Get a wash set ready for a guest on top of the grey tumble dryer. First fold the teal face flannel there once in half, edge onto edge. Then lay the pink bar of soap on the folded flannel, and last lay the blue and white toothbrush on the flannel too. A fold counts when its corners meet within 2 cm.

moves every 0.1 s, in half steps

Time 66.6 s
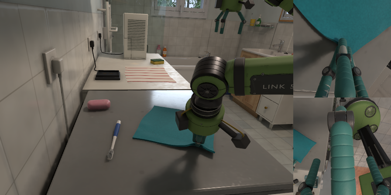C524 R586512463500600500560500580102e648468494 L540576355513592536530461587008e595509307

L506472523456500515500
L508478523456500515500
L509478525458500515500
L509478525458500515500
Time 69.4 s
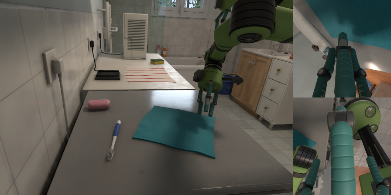C524 R586512464500600499560500580102e648469494 L553569387477568431522573565028e562498364

L479488439544500485500
L478488443542500485513
L478490445542500485500
L480494445542500487503
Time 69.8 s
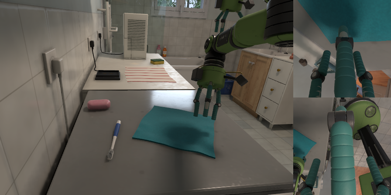C524 R586512463500600500560500580102e648469494 L549568378483584449527554579050e569498338

L479502439542500487500
L477510435542500487500
L475518431542500487500
L475524433542500487500
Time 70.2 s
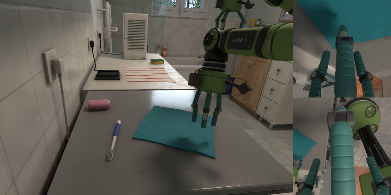C524 R586512463500600500560500580102e648469494 L545568366492596475531527591052e582506319

L479526437542500485500
L480528445540500486500
L485538458529500491500
L489550471
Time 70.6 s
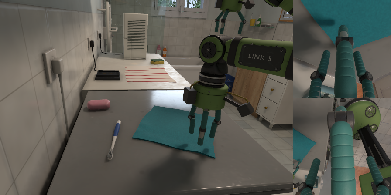C524 R586512463500600500560500580102e648469494 L541573356500600498532502595052e592513310

L496550483
L499542494
L500524498
L500512500
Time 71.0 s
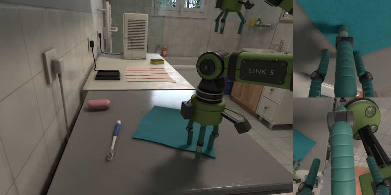C524 R586512463500600500560500580102e648469493 L541581354501600500533500595052e593514309

hold
hold
hold
L500504502500500500491
L502504504500500500481
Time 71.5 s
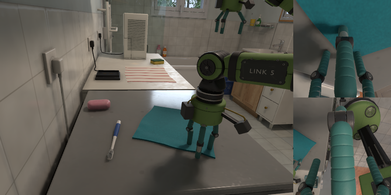C524 R586512463500600500560500580102e648469493 L541581354500600500533500595049e593514309

hold
L502506504498500500482
L502506504
L502506504498500498490
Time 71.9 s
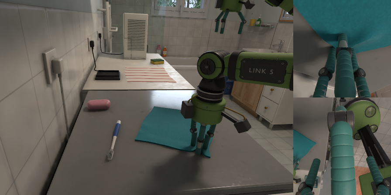C524 R586512463500600500560500580102e648469494 L541581355500600500533500595022e593514309

L504506504
L502506504498500500491
L503506506500500500500
hold
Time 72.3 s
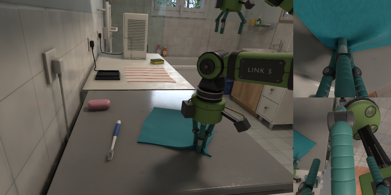C524 R586512463500600500560500580102e648469493 L541581356500600500533500594010e592513310

L502506504
L502502504498500500497
L505480511485500504500
L508456519473500507500
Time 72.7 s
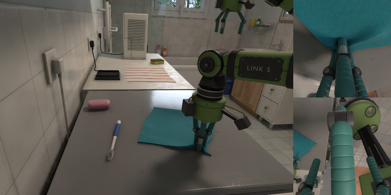C524 R586512463500600500560500580102e648469493 L542579357499600496533504594009e592513310

L509444527464500512500
L511446531460500514500
L510458533458500513500
L510466533458500515500
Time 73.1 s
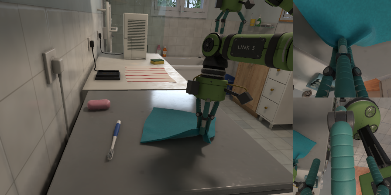C524 R586512463500600500560500580102e648469493 L544571362491596473531528591009e584509316

L512474538458500515500
L513478542458500515500
L519482550458500513500e433458599
L522486557458500513500
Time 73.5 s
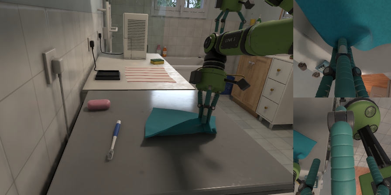C524 R586512463500600500560500580102e648469493 L546567370483585450528552581009e573503330

L523490563458500513500
L525498567458500513500
L526508571462500512500
L530518574467500510500e469504652
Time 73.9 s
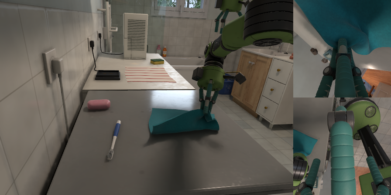C524 R586512463500600500560500580102e648468493 L551567381477569432523572565009e564499353

L528524572473500509500e482502643
L527524565477500509500e494506630
L517516544485500506500
hold
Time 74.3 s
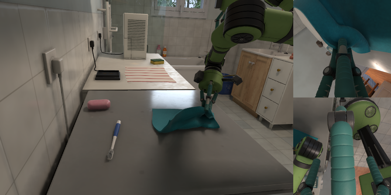C524 R586512463500600500560500580102e648469494 L555570392474558423519581555009e561500376

hold
hold
hold
L500500502
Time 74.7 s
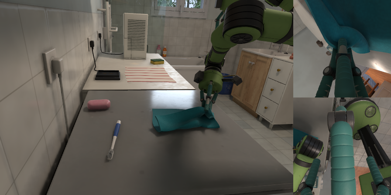C524 R586512463500600500560500580102e648469493 L555570392474558423519581555009e561500377

hold
hold
hold
hold
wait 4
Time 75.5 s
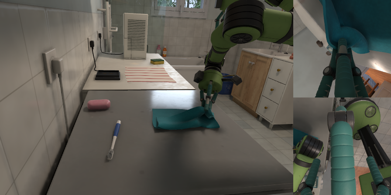C524 R586512463500600500560500580102e648469493 L555570392474558423519581555009e561500377

L505504511498486500500e502500520
L509506523496474502500e505498545
L512508534496462502500e506508555
L512510538496460502500e507514549
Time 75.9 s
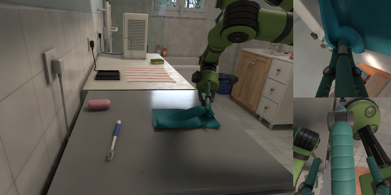C524 R586512463500600500560500580102e648468494 L556571396486557419510582556009e562500382

L512514538498466504500
L514518538499472508500
L516520540501480512500
L516522540500486514500
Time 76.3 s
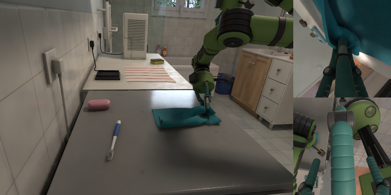C524 R586512463500600500560500580102e648469494 L558574401496556417498583556009e563504390

L511516529501492512500
hold
hold
hold
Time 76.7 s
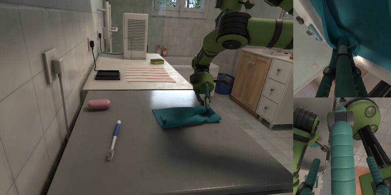C524 R586512463500600500560500580102e648468494 L559576405496556417492583556009e564506394

L500498500500500500509
L500496502500500500521
L499494506
L499494512500500498507
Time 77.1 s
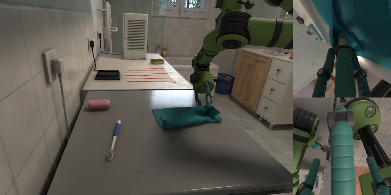C524 R586512463500600500560500580102e648469494 L559575405496556417492583556030e564506394

L501494530502500496500
L500494550507498495500
L500494570515498496500
L499490578523498496500
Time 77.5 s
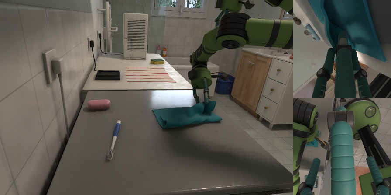C524 R586512463500600500560500580102e648469493 L559574413498558419493581558031e566507398

L496480568534498498500
L494468552540500498500
L492454531546500499500e484444442
L492448515546500499500e484438424
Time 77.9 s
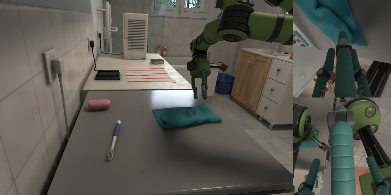C524 R586512463500600500560500580102e648468494 L558568423499577436494564577031e565501396

L488444501548500499500e482446405
L483446488546500499505e486456392
L469452470545506497500
L457460453543510495509
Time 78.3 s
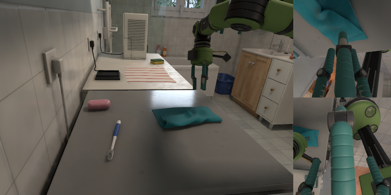C524 R586512463500600500560500580102e648468494 L555559421499592460496540591031e563493378

L445470436541516494500
L436478424539516496513
L433482418539518496500
L433482418537518496514
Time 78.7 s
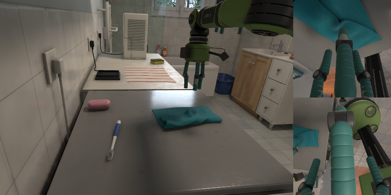C524 R586512463500600500560500580102e648468494 L544555408499599483506517598046e564494354

L436482422535516496500
L443484431530514497500
L463490454520510498500
hold
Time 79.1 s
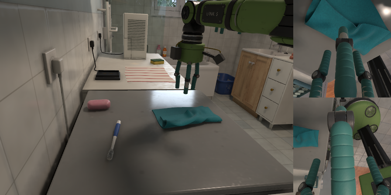C524 R586512463500600500560500580102e648468494 L535553397500600500514500599048e569498337

L494498495
hold
hold
L480528496500498500500e497500506
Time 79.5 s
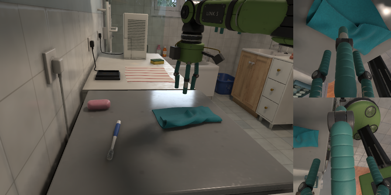C524 R586512463500600500560500580102e648468494 L535553397500600500515500599048e570498336

L459556489
L437582485500496500500
L429592484500496500500
L439596487500496500500
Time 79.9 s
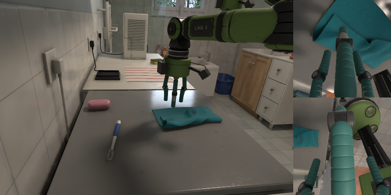C524 R586512463500600500560500580102e648469493 L525566395501600500513500599048e568501340

L455592489500496500500
L475576493
L488556497
hold
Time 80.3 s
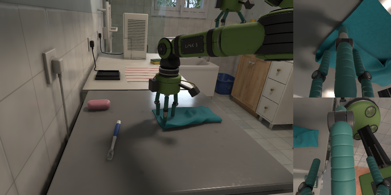C524 R586512463500600500560500580102e648469493 L520579393501600500511500599048e566506344

L500514502
L500504500500500502500
hold
hold
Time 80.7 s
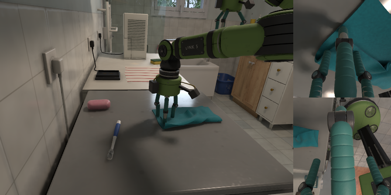C524 R586512463500600500560500580102e648469493 L520580393500600500511500599048e566506344

L502502500500500500490
L502500498500500500490
L504500496500500500490
L504502496500500500490
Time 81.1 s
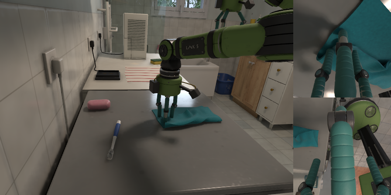C524 R586512463500600500560500580102e648469493 L521579393500600500511500599033e566506343

L504502496500500500490
L504502496500500500490
L502502496500500500490
L504502496500500500490
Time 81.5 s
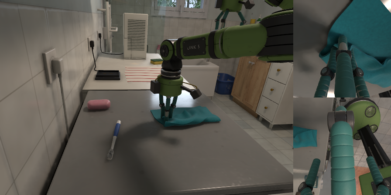C524 R586512463500600500560500580102e648469493 L522579393500600500511500599014e566506342

L504504496500500500491
hold
hold
L500500500
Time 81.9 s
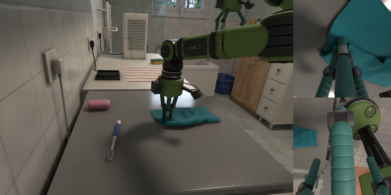C524 R586512463500600500560500580102e648469493 L522580392500600500511500599010e567506342

L497482506500500500497e500486504
L492464513
L487454525
L484458534
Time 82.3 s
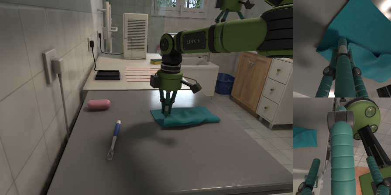C524 R586512463500600500560500580102e648468494 L521574395500600500511500599009e566504343

L479472542
L477484544
L477498544
L477506542
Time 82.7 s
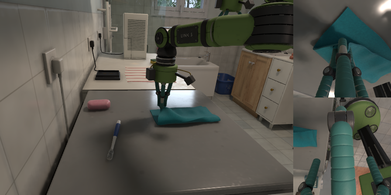C524 R586512463500600500560500580102e648468494 L517572402501600500511500599009e564503351

L480512538
L482514534
L489510523
L495506511
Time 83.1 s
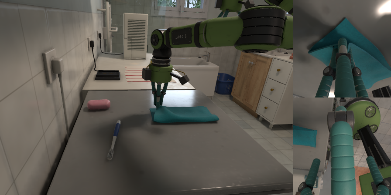C524 R586512463500600500560500580102e648468494 L514574408501600499511500599009e562504358

hold
hold
hold
L495508506
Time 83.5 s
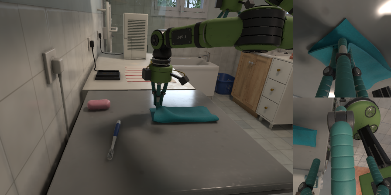C524 R586512463500600500560500580102e648468494 L514574408500600500511500599009e562504358

L491514511
L488520517
L488520517500500500509
L491516511
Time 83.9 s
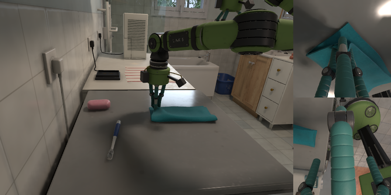C524 R586512463500600500560500580102e648468494 L512577410501600500511500599018e561506362

hold
hold
L500500500500500500511
hold
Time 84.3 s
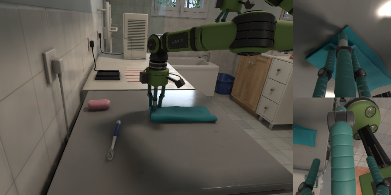C524 R586512463500600500560500580102e648468494 L512578410500600500511500599027e561506363

hold
hold
L500494500
L502464498
L508430497500500500510e504464484
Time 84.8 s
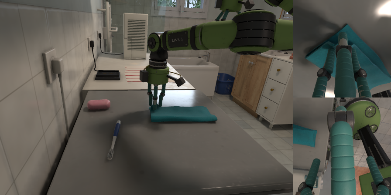C524 R586512463500600500560500580102e648468494 L512576410501600499511500599029e561506363

L525408489e508450465
L544406481500500500516
L557418476
L557432476
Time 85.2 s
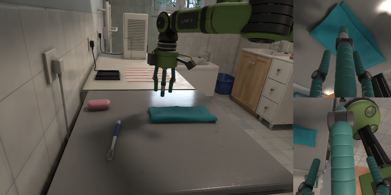C524 R586512463500600500560500580102e648469494 L519559407500600500511500599048e563498355

L540458482
hold
hold
L500500500
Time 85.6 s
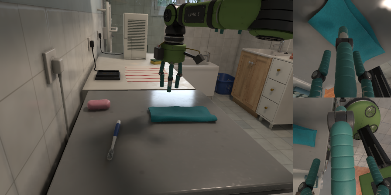C524 R586512463500600500560500580102e648468494 L523555406500600500511500599048e565496350

hold
L498498500500502500503
L480494502493512507500
L459488504488524515506
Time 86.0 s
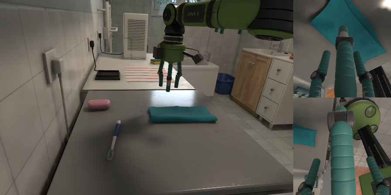C524 R586512463500600500560500580102e648468494 L521555406498600498515502599054e565496351

L443484506482534520500
L439484507482536520504
L439482507479538522500
L439482505481536522504
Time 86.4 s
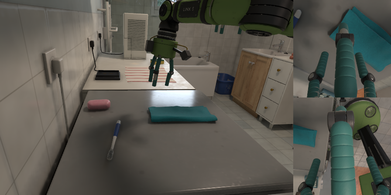C524 R586512463500600500560500580102e648468494 L511552407485598489535516592062e563494358

L437482505481538522500
L437482507481536522504
L437482507481538522500
L437482507481538524504e499488526
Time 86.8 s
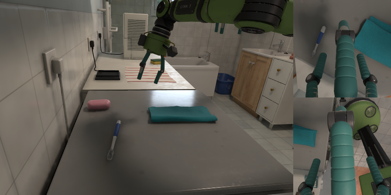C524 R586512463500600500560500580102e648468494 L500549408470594483551531580069e563493364

L437482507481538524500
L437480507481536524504
L439480507481536522500
L439480507481536522504
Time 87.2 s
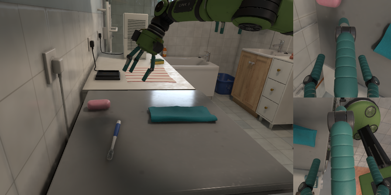C524 R586512463500600500560500580102e648469494 L489545409454587482562547563077e563492368

L439482507479538522500
L439482507479538522504
L439482507481538522500
L439480509481536522504
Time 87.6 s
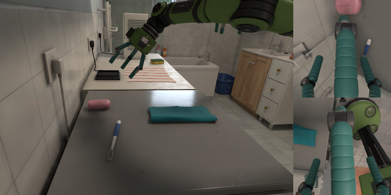C524 R586512463500600500560500580102e648469494 L479542410439578484567561542085e562493370

L439480509481536522500
L439480509481538522504
L439480509481538522500
L439480509481538522504
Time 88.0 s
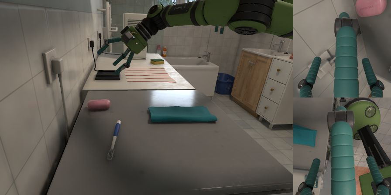C524 R586512463500600500560500580102e648469494 L469539412428569490566572522090e562495371

L439480509481538522500
L443482508483536522500e497508506
L459488506488524517500
L479494504
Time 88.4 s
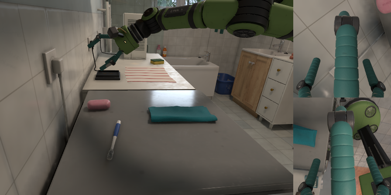C524 R586512463500600500560500580102e648468494 L460536413419559499559581501094e562496373

hold
hold
hold
hold
R500508500e500508500 L500508500e500508498
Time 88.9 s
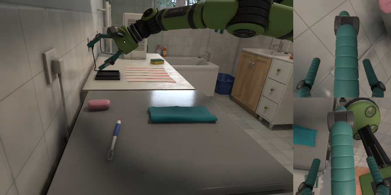C524 R586512463500600500560500580102e648468494 L459536414418558499558582500094e562496373

R500522500e500522500 L500522500e500522498
R500540500e500538500 L500540500e500538498
R500556500e500550502 L500556500e500550498
R498562500e500556504 L498562500e500556498
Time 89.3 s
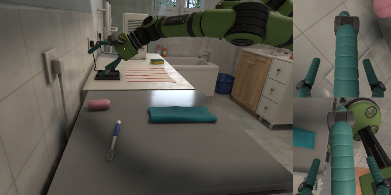C524 R586519463500600500560500580102e648474494 L459543414418558499558582500094e562502373

R500558500e500554504 L500558500e500554498
R500552500e500550502 L500552500e500550500
R502548500e500548500 L500548500e500546500
R502546500e500548500 L500546500e500546500
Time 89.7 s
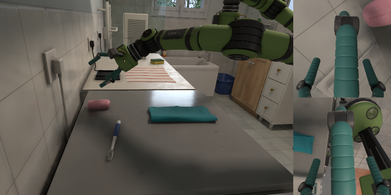C524 R586528463500600500560500580102e648483494 L459552413418558499558582500094e562511373

R500546500e500548498 L500544500e500546500
R500548500e500550498 L500548500e500550498
R500550500e500552498 L500550500e500552498
R500544500e500550496 L500544500e500550500
